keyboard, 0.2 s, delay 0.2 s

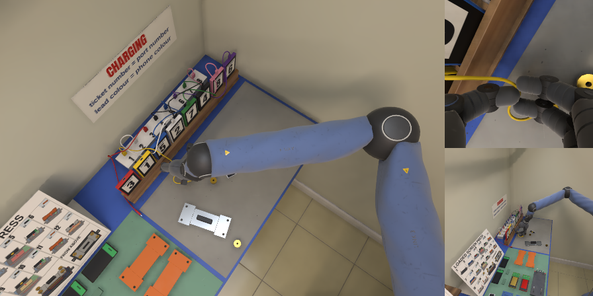R -151 1023 297, -32 92 23, 93 35 -10, 0, tips 0 -10 159, 15 6 162, -15 4 161. Base. Camera 1880, 1 94 35, 100 -1 0

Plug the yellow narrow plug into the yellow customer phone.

> a1
